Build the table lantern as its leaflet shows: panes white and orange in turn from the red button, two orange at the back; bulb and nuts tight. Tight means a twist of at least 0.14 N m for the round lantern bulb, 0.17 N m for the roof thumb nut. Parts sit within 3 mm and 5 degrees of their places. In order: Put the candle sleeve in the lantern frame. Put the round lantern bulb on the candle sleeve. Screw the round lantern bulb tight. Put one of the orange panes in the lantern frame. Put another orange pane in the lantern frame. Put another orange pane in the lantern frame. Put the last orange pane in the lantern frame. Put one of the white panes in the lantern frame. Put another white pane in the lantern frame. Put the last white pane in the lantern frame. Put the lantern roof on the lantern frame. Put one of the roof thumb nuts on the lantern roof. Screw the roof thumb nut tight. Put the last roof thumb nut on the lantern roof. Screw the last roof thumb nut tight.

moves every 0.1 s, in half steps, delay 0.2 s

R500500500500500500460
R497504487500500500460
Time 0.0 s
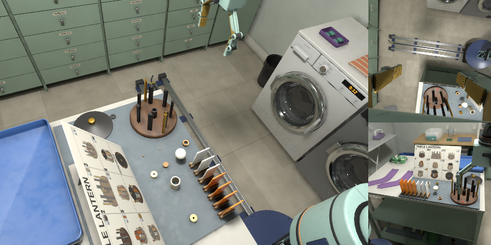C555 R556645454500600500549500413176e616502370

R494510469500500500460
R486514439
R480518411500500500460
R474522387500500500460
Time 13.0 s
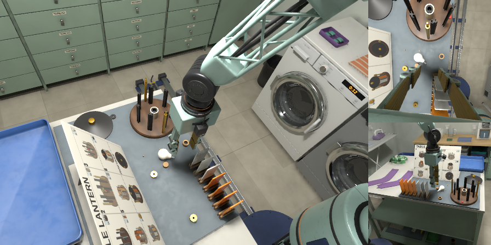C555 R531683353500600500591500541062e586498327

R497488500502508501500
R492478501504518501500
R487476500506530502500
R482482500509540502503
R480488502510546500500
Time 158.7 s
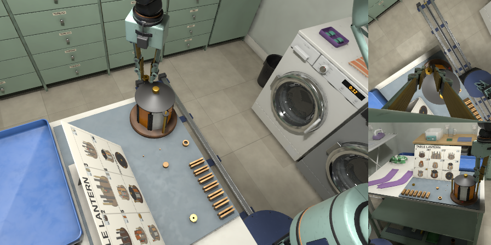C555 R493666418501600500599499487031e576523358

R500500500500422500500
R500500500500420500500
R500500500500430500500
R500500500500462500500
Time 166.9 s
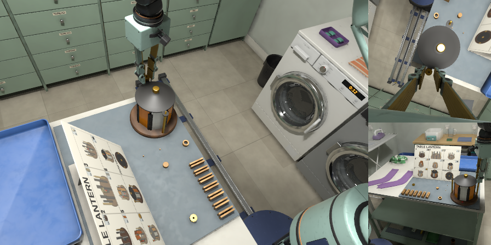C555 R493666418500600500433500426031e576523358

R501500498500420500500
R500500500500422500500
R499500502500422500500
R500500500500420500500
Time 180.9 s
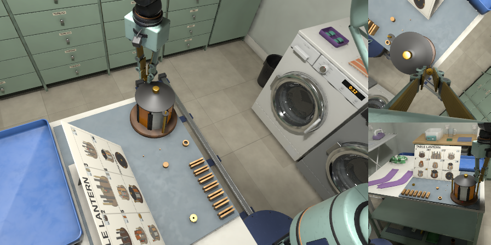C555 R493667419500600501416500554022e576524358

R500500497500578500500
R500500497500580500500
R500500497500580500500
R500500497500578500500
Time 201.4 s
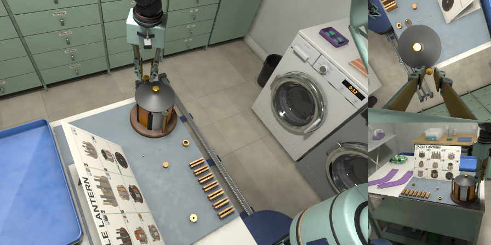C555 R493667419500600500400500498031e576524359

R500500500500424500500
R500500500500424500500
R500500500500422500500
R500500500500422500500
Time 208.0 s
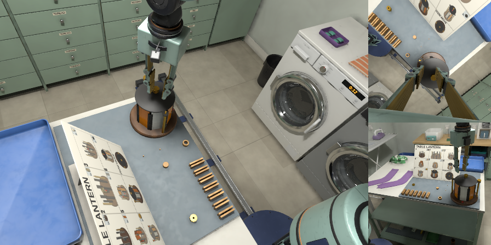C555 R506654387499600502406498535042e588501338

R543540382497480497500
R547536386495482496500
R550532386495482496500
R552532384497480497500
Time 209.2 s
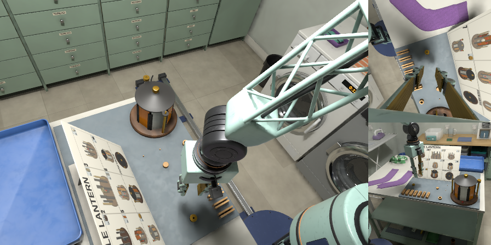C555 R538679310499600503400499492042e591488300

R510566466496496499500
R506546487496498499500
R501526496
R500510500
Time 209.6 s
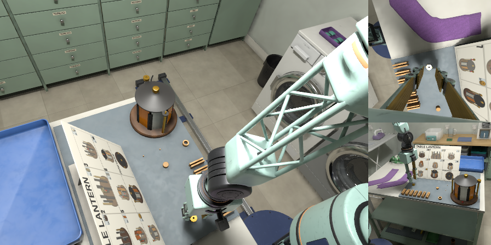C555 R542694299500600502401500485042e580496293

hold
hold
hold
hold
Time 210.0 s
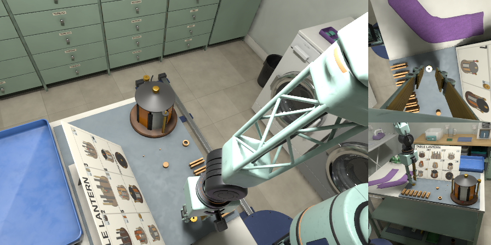C555 R542696299500600500401500485042e577498294

R502522501
R502540501
R502540501
R503526500
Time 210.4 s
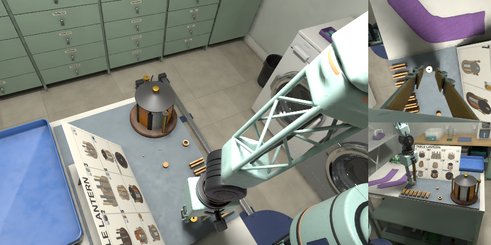C555 R542699299500600500401500485042e575499295

R503512500
R501506498
hold
R500500500500500500477
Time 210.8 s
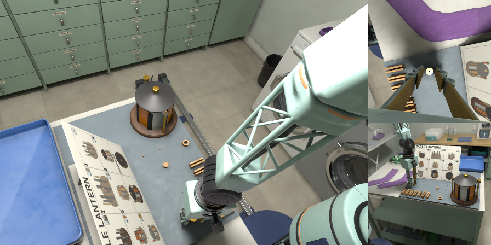C555 R543704299500600500401500485042e570504296

hold
hold
hold
hold
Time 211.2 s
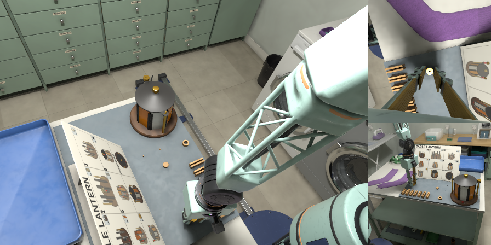C555 R543704299500600500401500485025e570504295

hold
R500500500500500500493
R500500500500500500504
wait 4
R499480502500498500500
R496456507500494500500
R489434529500476500500
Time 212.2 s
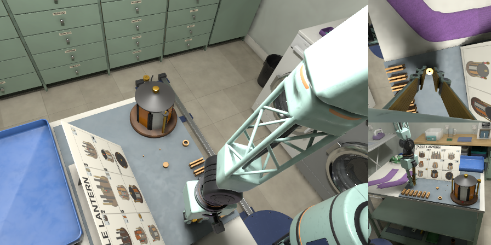C555 R543703299500600500401500484024e570504295

R475424555500456500500
R472428575500446497500
R471440585501440498500
R470452589503438500500
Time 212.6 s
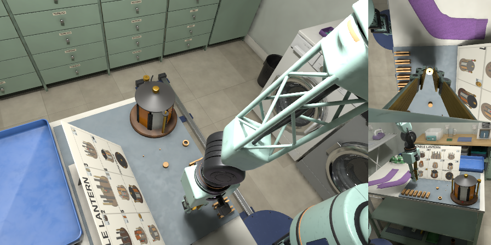C555 R539688307499600499408499461024e581495298

R472456591503438500500
R470460592503436500500
R470464592504436501500
R469464594504436501500
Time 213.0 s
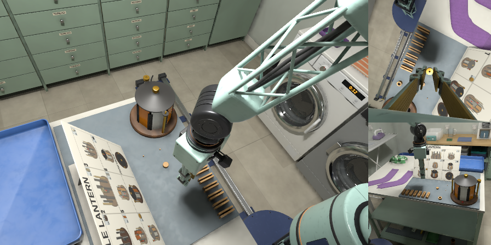C555 R533677327500600498436499423024e589491309

R469462597504436501500
R469458597504436501500
R470454592504434501500
R467454590503434500500
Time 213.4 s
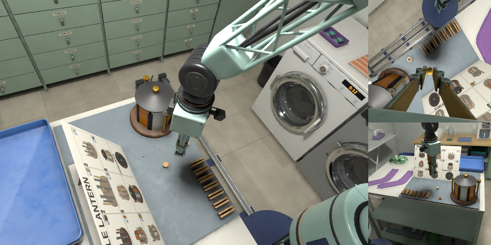C555 R526669347500600498481498402024e593491318

R465460593503434500500
R465470590503436500500
R467480581503440503500
R473500564503452503500
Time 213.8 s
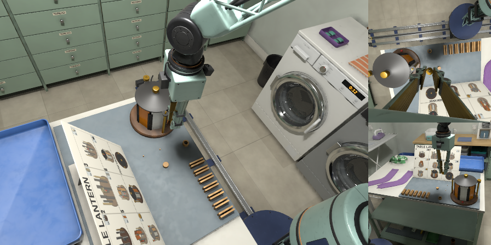C555 R519659367501600498531498405024e594492327

R483518546503466503500
R490524525504480501500
R495522509
R498512499
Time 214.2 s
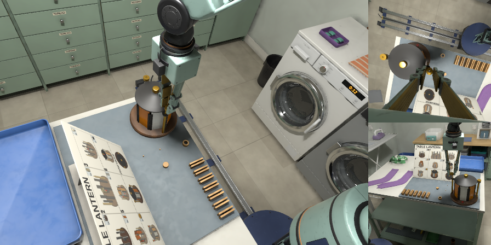C555 R514660380501600498560498420024e591497335

hold
R500500500
hold
hold
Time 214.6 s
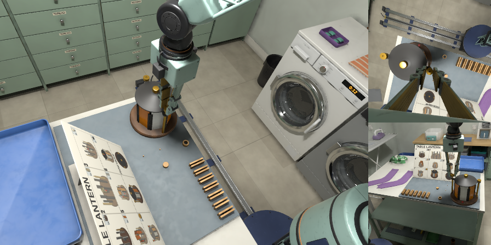C555 R514662380500600500561500421024e590499335

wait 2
R499502502
R499504502
R499506502
R500508500
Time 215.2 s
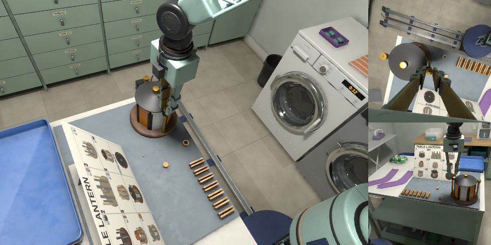C555 R514662381500600500561500421024e590499336

R500510500
R500512500
R500512500
R500500500
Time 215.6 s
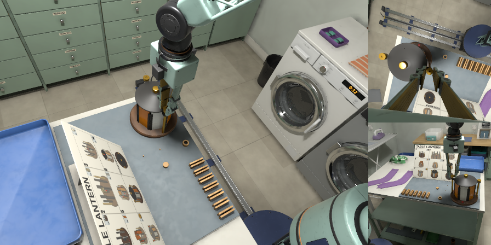C555 R514664381500600500561500421024e589500336

hold
hold
hold
hold
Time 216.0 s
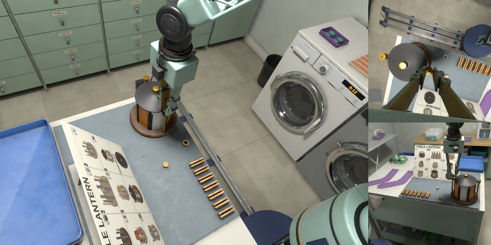C555 R514663381500600500561500421024e589500336

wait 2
R501498498
R501494498
R500494500
R498496499
R498504499
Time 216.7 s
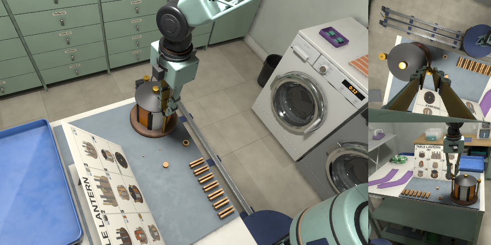C555 R514663381500600500561500421024e589499336

R500508500
R499510502
R500510500
R500510500
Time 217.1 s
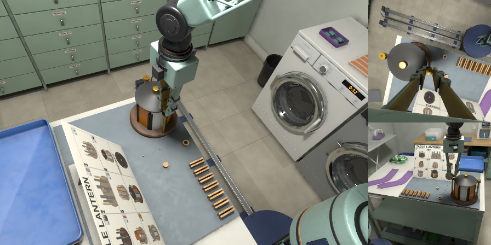C555 R513664380500600500561500421024e589500336

R500510500
R500506500
hold
hold
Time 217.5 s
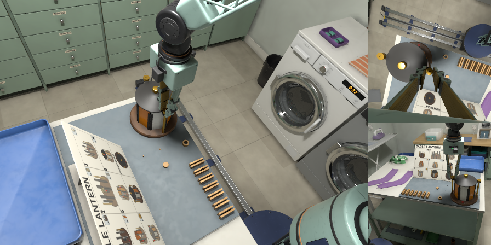C555 R513666381500600500561500421024e588501336

R500502500500466500514
R500500500500432500507
R500500500500422500500
R500500500500422500500
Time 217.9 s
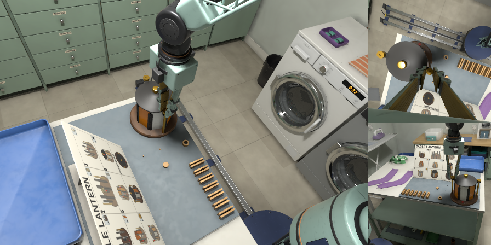C555 R513666380500600500569500428024e588501337

R500500500500422500500
R499500502500422500500
R499500502500422500500
R500500500500422500500
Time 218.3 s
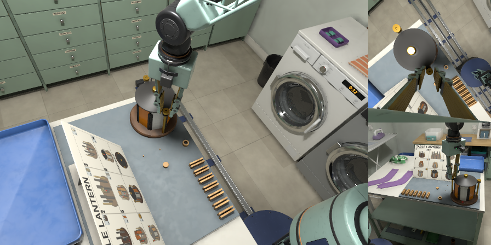C555 R513666380500600500598500480031e588501336

R501500498500422500500
R500500500499422502500
R500500500499422502500
R500500500500440500500
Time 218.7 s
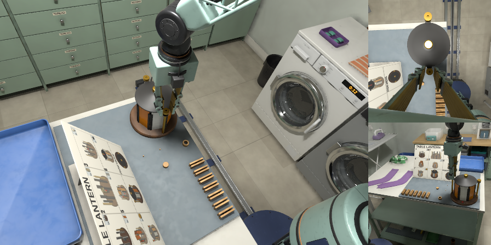C555 R513666380500600500592500539031e588501336

R500500500500472500500
hold
hold
hold
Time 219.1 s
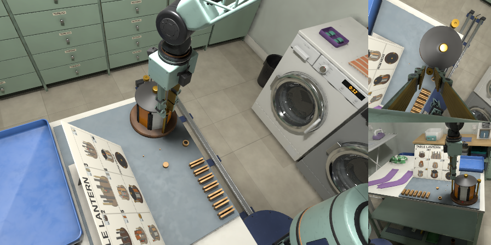C555 R513666380500600500567500574031e588501337

R500500500500536500488
R501500498500570500500
R501500498500580500500
R500500500500580500500
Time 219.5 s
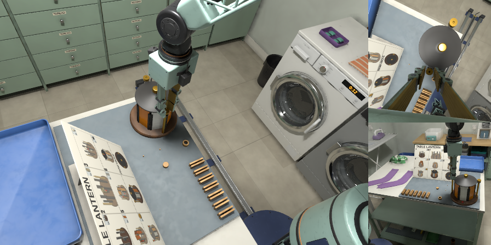C555 R513666380500600500575500566031e588501337

R500500500500580500500
R500500500500580500500
R502500501500580500495
R502500501500578500500
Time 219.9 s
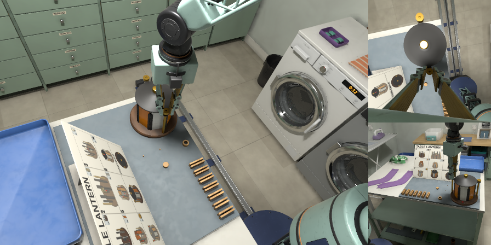C555 R513666380500600500599500510023e588500337

R502500501500578500500
R500500500498580499500
R500500500498580499500
R502500501500580500500
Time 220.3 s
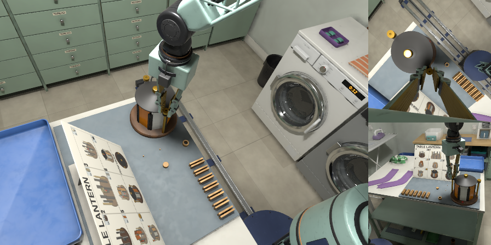C555 R513666380499600500587501451022e588500336

R502502501500580500500
R502502501500580500500
R502502501500580500500
R500502500500578500500
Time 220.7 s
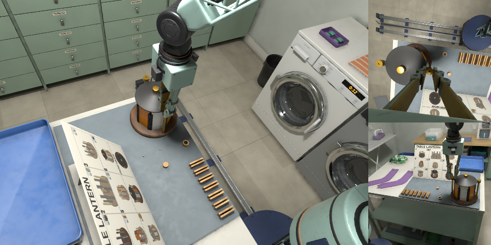C555 R513666380500600500542500409022e588501337

R500502500498578499500
R500502500500580500500
R500502500500580500500
R500502500500580500500
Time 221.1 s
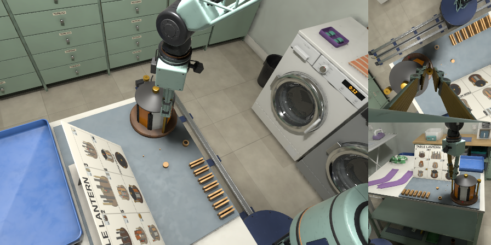C555 R513666381500600500482500402022e588501337

R500502500498580499500
R500502500500580500500
R500502500499580502500
R500500500499578502500
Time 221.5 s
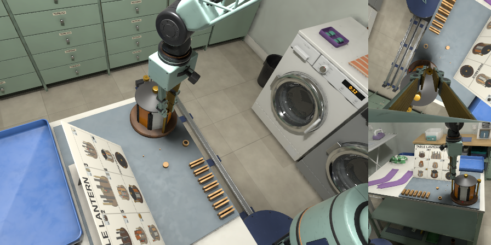C555 R513666380500600500428500431022e587501337

R500500500500578500500
R500500500500580500500
R500500500500580500500
R500500500497580500500
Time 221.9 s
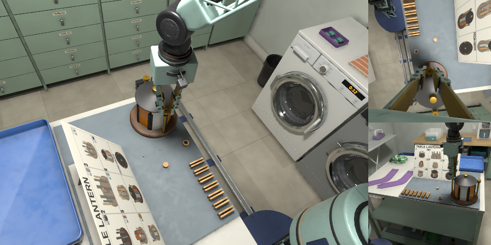C555 R514666380500600500401500485022e588501337

R500500500499580502500
R500500500500580500500
R500500500500578500500
R500500500500578500500
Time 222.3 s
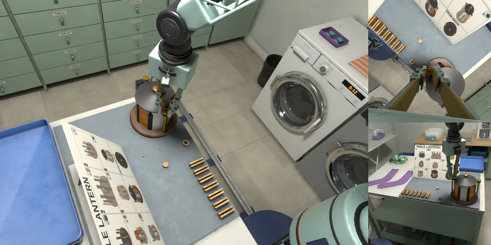C555 R514666380499600500411500546022e588501337

R500500500500580500500
R500500500500580500500
R500500500499580502500
R500500500499580502500
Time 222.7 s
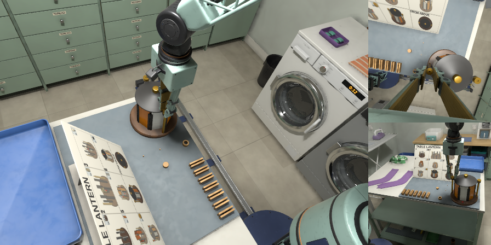C555 R514666380500600500454500589022e588501337

R499500502500580500500
R499500502500568500500
R500500500500538500500
hold
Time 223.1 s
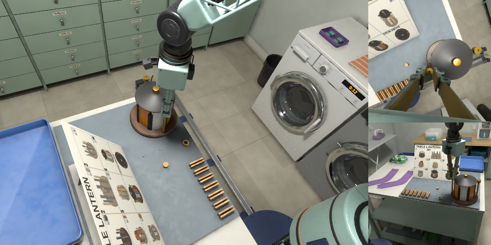C555 R513666380500600500514500599022e588501337

hold
R499500502500466500514
R499500502500432500508
R499500502500420500500
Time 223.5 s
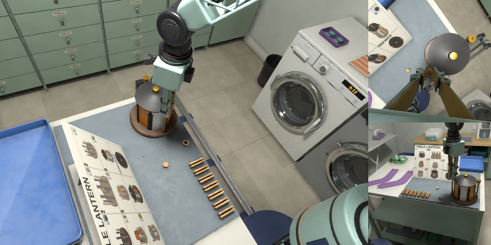C555 R513666380500600500531500595022e588501337

R499500502500418500500
R500500500500418500500
R501500498500420500500
R501500498500420500500
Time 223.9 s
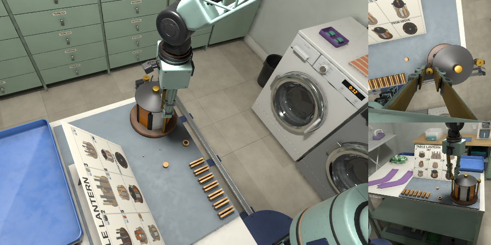C555 R513666380500600500474500597031e588501337

R500500500500420500500
R500502500500420500500
R501502498500422500500
R501500498500422500500
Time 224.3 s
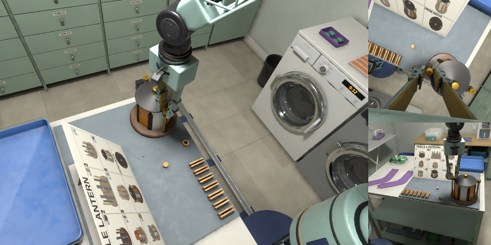C555 R513666380500600500423500563031e588501337

R500498500502420501500
R499500502500420500500
R500500500500420500500
R499500502500420500500
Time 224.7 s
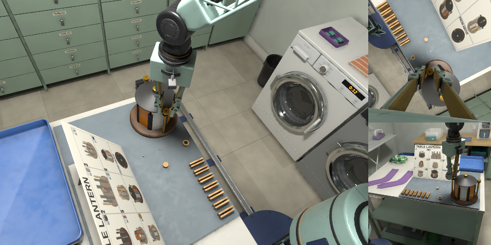C555 R514666380499600500400499507031e588501337

R500500500500422500500
R500500500500422500500
R503500500500420500500
R503498500500420500500
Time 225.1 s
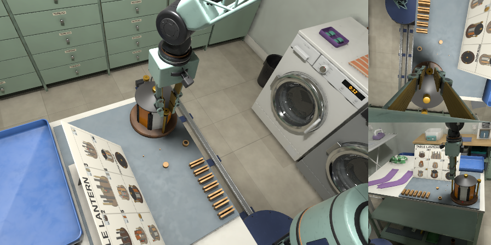C555 R513666381500600500415499448031e588501337

R500500500500420500500
R500500500500422500500
R500500500502422501500
R500500500502420501500
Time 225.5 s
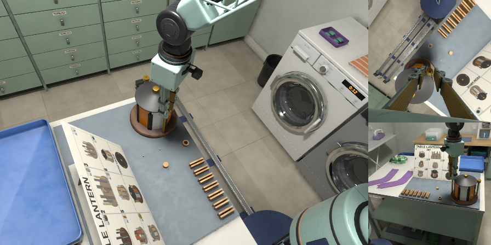C555 R514666381500600499461499408031e588501337

R498500499500420500500
R497500500500422500500
R500502500500422500500
R501502498500420500500
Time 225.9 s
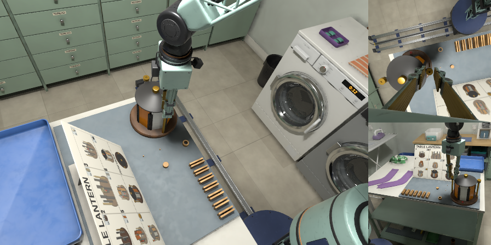C555 R513666380500600500522500402031e588501337

R500502500500420500500
R500500500500420500500
R500498500500420500500
R500498500502422501500
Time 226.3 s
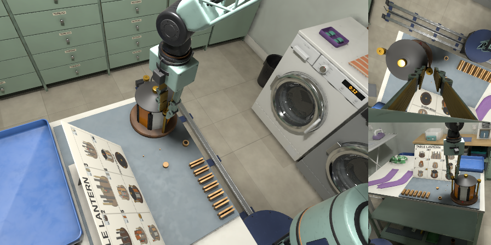C555 R513667380500600500574500433031e588501337

R500500500502422501500
R500500500500420500500
R499500502500420500500
R499500502500422500500
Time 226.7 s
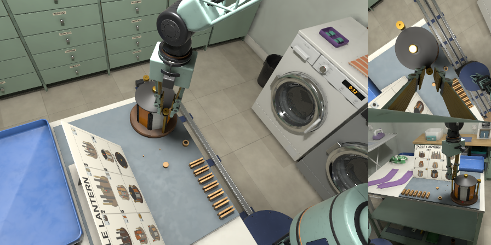C555 R513666380500600500599500489031e588501337

R500500500500422500500
R500500500500420500500
R500500500500430500500
R500500500500462500500
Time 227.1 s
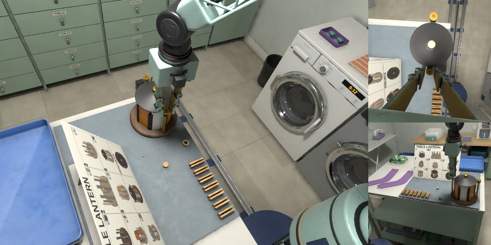C555 R513666380500600500588500548031e588501337

R500500500
hold
hold
R500500500500500500488
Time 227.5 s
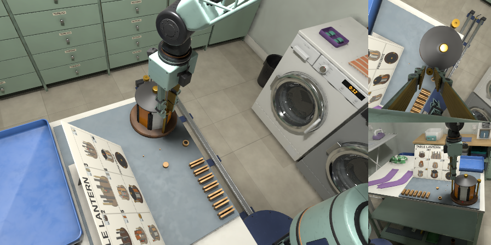C555 R513666380500600500567500574031e588501337

hold
hold
hold
R501500498
hold
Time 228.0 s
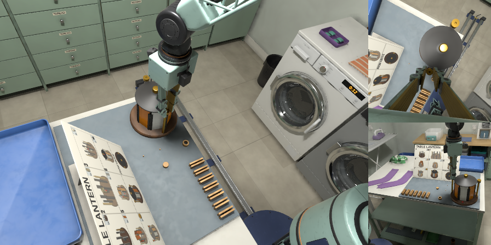C555 R513666380500600500567500574023e588501337

R501500498500510500494
R500500500500542500500
R500500500500570500500
R500500500500578500500
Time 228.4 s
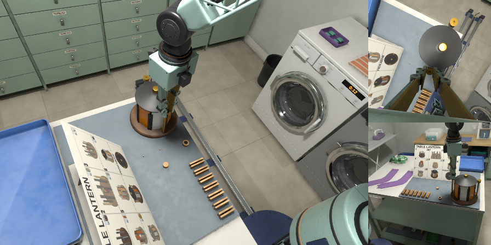C555 R513666380500600500573500569022e588501337

R500500500500578500500
R500500500500580500500
R500500500500580500500
R500500500500580500500
